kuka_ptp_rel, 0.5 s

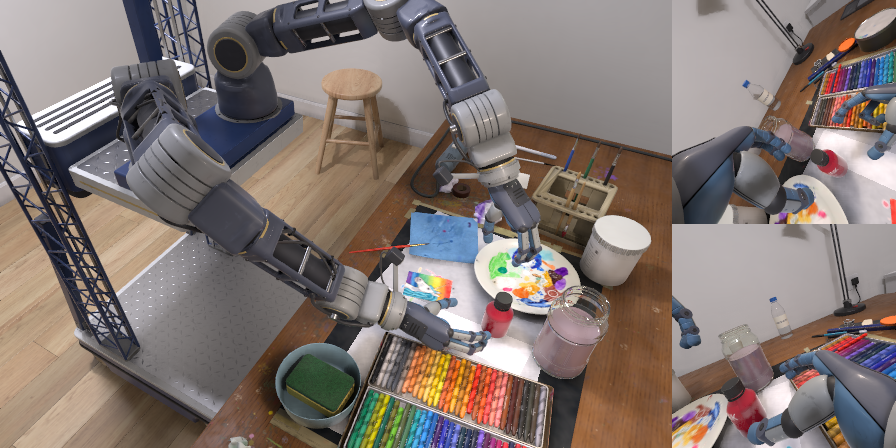R joints 40 77 38 96 -36 -42 53, 855 -152 70, 54 77 -34, 82 -58 0, 69, tips 12 -2 104, 20 80 106, 6 81 105, -9 34 55. L joints 16 68 63 72 99 -40 -145, 872 -58 168, 1 0 -100, -92 40 -1, 48, tips 13 -9 104, 20 -69 106, 5 -70 105, -8 -34 55. Torso joints 525. Camera 914 -693 734, -37 65 -67, 87 49 -1

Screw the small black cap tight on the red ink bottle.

R: PTP_REL {A1 2.19, A2 -1.86, A3 0.27, A4 2.34, A5 -1.06, A6 0.23, A7 0.67}
R: GRIP(69.6)
L: PTP_REL {A1 2.95, A2 -2.46, A3 0.79, A4 4.03, A5 0.47, A6 0.18, A7 0.77}
L: GRIP(48.6)
